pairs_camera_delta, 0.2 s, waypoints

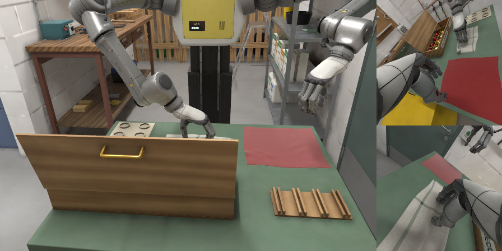R 30 50 1009, 7 87 48, 99 -1 -13, 46, tips 14 20 134, 25 82 136, 6 82 136, -11 83 131. L 382 -63 897, 3 88 47, 85 -27 46, 50, tips 13 -18 134, 25 -83 135, 6 -84 135, -11 -85 132. Base. Camera 539, -3 -88 -47

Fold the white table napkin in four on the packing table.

R: position x=+0 y=+2 z=+0 rotation rx=-0.1 ry=+0.0 rz=+0.0 grip=+1 thumb thumb_x=+0 thumb_y=+0 thumb_z=+0 index index_x=+0 index_y=+0 index_z=+0 middle middle_x=+0 middle_y=+1 middle_z=+0 ring ring_x=+0 ring_y=+0 ring_z=+0 | L: position x=+0 y=+0 z=+0 grip=+1 thumb thumb_x=-1 thumb_y=+1 thumb_z=+0 index index_x=+0 index_y=+0 index_z=+0 middle middle_x=+0 middle_y=-1 middle_z=+0 ring ring_x=+0 ring_y=+0 ring_z=+0
